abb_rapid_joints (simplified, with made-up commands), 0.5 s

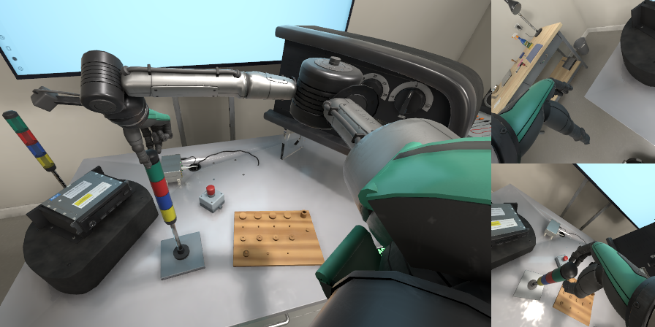R joints 93 42 -85 106 57 -102 96, 509 -168 1193, -1 0 -100, 79 -61 0, 40, tips 15 20 124, 24 75 126, 7 74 125, -10 40 62, -21 39 57. L joints 6 14 -5 119 -9 -96 39, 449 280 1018, -1 0 -100, -82 -57 1, 96, tips 15 12 123, 21 -106 124, 4 -106 125, -13 -107 122, -28 -104 102. Torso joints 415. Base. Head -42 38. Camera 67 -58 1487, 58 -53 -62, -67 -74 0
T_ROB_R: MoveAbsJ [93.1,42.1,-85.3,105.6,57.0,-101.7,95.6], v10, fine, tool0;
T_ROB_R: g_MoveTo 40.1;
T_ROB_R: Set_thumb [15.4,19.8,124.1];
T_ROB_R: Set_index [23.8,75.4,125.6];
T_ROB_R: Set_middle [6.6,74.4,125.1];
T_ROB_R: Set_ring [-9.9,39.8,61.8];
T_ROB_R: Set_little [-21.4,39.3,57.1];
T_ROB_L: MoveAbsJ [6.5,14.4,-5.1,118.8,-9.1,-95.9,38.9], v10, fine, tool0;
T_ROB_L: g_MoveTo 96.0;
T_ROB_L: Set_thumb [15.1,12.0,123.1];
T_ROB_L: Set_index [21.1,-105.7,124.2];
T_ROB_L: Set_middle [4.0,-106.2,125.3];
T_ROB_L: Set_ring [-12.5,-106.9,121.5];
T_ROB_L: Set_little [-28.1,-104.4,102.2];
Set_torso [414.7];
Set_base [0.0,0.0,0.0];
Set_head [-41.9,37.9];

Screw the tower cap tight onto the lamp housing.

T_ROB_R: MoveAbsJ [90.9,55.9,-82.4,110.4,66.5,-72.5,48.7], v150, fine, tool0;
T_ROB_R: g_MoveTo 40.5;
T_ROB_R: Set_thumb [15.5,19.9,124.2];
T_ROB_R: Set_index [23.8,75.8,125.6];
T_ROB_R: Set_middle [6.6,74.3,125.2];
T_ROB_R: Set_ring [-9.8,39.8,65.4];
T_ROB_R: Set_little [-20.7,38.8,59.4];
T_ROB_L: MoveAbsJ [6.6,14.4,-5.0,118.8,-9.0,-96.0,38.8], v10, fine, tool0;
Set_torso [413.7];
Set_base [-0.1,-0.1,0.0];
